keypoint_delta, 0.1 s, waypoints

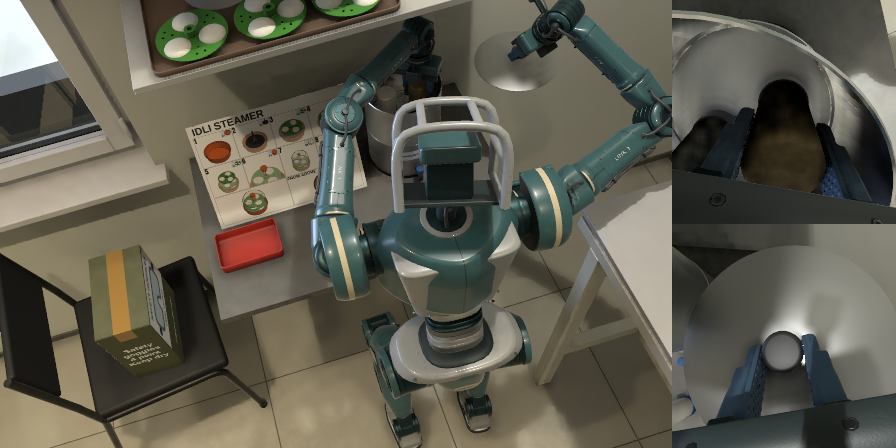R 318 1154 1179, -28 86 41, 82 0 57, 31. L 76 1273 1184, 0 100 0, 92 0 -39, 49. Base. Camera 1491, -9 84 53, 99 11 0

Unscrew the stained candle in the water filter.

R500500499525500518474500483 L500500500490500503508500496 B500500500
